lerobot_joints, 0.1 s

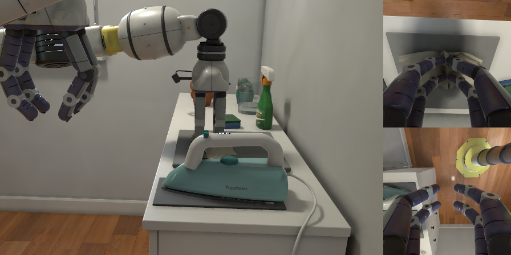R joints 115 27 -82 118 -62 96 125, 450 -88 1020, 0 0 -100, -86 51 0, 40, tips 29 -33 235, 29 33 234, -29 33 235, -29 -33 235. L joints 90 2 -73 40 -104 100 98, 925 81 840, 0 0 -100, 49 87 0, 0, tips 30 8 235, 29 -17 235, -29 -12 235, -29 13 235. Torso joints 476. Camera 331 -857 1201, 47 83 -29, 87 -49 2
{"right_j1.pos": 114.5, "right_j2.pos": 27.0, "right_j3.pos": -81.9, "right_j4.pos": 117.9, "right_j5.pos": -61.9, "right_j6.pos": 96.2, "right_j7.pos": 124.7, "right_grip.pos": 20, "right_thumb_x.pos": 29.4, "right_thumb_y.pos": -32.6, "right_thumb_z.pos": 235.1, "right_index_x.pos": 29.5, "right_index_y.pos": 32.8, "right_index_z.pos": 234.5, "right_middle_x.pos": -29.5, "right_middle_y.pos": 32.7, "right_middle_z.pos": 234.8, "right_ring_x.pos": -29.5, "right_ring_y.pos": -32.7, "right_ring_z.pos": 234.6, "left_j1.pos": 90.0, "left_j2.pos": 1.5, "left_j3.pos": -73.1, "left_j4.pos": 40.1, "left_j5.pos": -103.6, "left_j6.pos": 100.3, "left_j7.pos": 97.8, "left_grip.pos": 0, "left_thumb_x.pos": 29.6, "left_thumb_y.pos": 8.2, "left_thumb_z.pos": 235.4, "left_index_x.pos": 29.5, "left_index_y.pos": -16.7, "left_index_z.pos": 235.2, "left_middle_x.pos": -29.5, "left_middle_y.pos": -12.3, "left_middle_z.pos": 235.3, "left_ring_x.pos": -29.5, "left_ring_y.pos": 12.9, "left_ring_z.pos": 235.4, "t1.pos": 476.1}

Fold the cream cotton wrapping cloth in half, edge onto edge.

{"right_j1.pos": 114.5, "right_j2.pos": 27.0, "right_j3.pos": -81.9, "right_j4.pos": 117.9, "right_j5.pos": -61.9, "right_j6.pos": 96.2, "right_j7.pos": 124.7, "right_grip.pos": 20, "right_thumb_x.pos": 29.4, "right_thumb_y.pos": -32.6, "right_thumb_z.pos": 235.0, "right_index_x.pos": 29.5, "right_index_y.pos": 32.8, "right_index_z.pos": 234.4, "right_middle_x.pos": -29.5, "right_middle_y.pos": 32.8, "right_middle_z.pos": 234.7, "right_ring_x.pos": -29.5, "right_ring_y.pos": -32.4, "right_ring_z.pos": 234.5, "left_j1.pos": 89.9, "left_j2.pos": 1.6, "left_j3.pos": -73.1, "left_j4.pos": 40.2, "left_j5.pos": -103.5, "left_j6.pos": 100.2, "left_j7.pos": 97.8, "left_grip.pos": 9, "left_thumb_x.pos": 29.6, "left_thumb_y.pos": 24.8, "left_thumb_z.pos": 234.8, "left_index_x.pos": 29.5, "left_index_y.pos": -24.7, "left_index_z.pos": 234.6, "left_middle_x.pos": -29.5, "left_middle_y.pos": -24.4, "left_middle_z.pos": 234.7, "left_ring_x.pos": -29.5, "left_ring_y.pos": 24.9, "left_ring_z.pos": 234.7, "t1.pos": 476.0}
